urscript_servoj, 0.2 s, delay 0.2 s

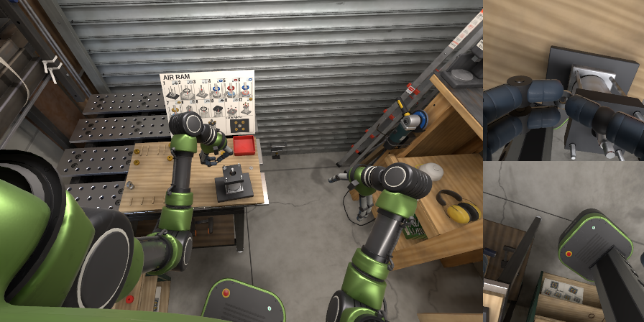R joints 8 5 120 31 -97 139, 500 -224 181, 0 0 -100, -71 -70 0, 126, tips 0 -75 146, 12 74 147, -12 74 147. L joints 12 8 112 38 -101 125, 520 245 161, 1 0 -100, 54 -84 0, 2, tips 0 10 129, 12 -9 131, -12 -9 131. Torso joints 816. Base. Camera 102 21 859, 53 16 -83, 29 -96 0
servoj([0.1437, 0.0878, 2.1019, 0.5435, -1.7001, 2.4254]) # right
rq_move(0) # right
set_thumb([0.000, -0.075, 0.146]) # right
set_index([0.012, 0.074, 0.147]) # right
set_middle([-0.012, 0.074, 0.147]) # right
servoj([0.2067, 0.1472, 1.9627, 0.6581, -1.7621, 2.1769]) # left
rq_move(251) # left
set_thumb([0.000, 0.010, 0.129]) # left
set_index([0.012, -0.009, 0.131]) # left
set_middle([-0.012, -0.009, 0.131]) # left
set_torso([0.816])
set_base([0.000, 0.000, 0.0000])

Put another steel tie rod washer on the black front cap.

servoj([0.1431, 0.0890, 2.0996, 0.5433, -1.6989, 2.4254]) # right
servoj([0.0919, 0.0163, 2.1370, 0.6467, -1.7751, 2.2496]) # left
rq_move(255) # left
set_thumb([0.000, 0.007, 0.127]) # left
set_index([0.012, -0.006, 0.129]) # left
set_middle([-0.012, -0.007, 0.129]) # left
set_base([0.000, 0.000, 0.0001])
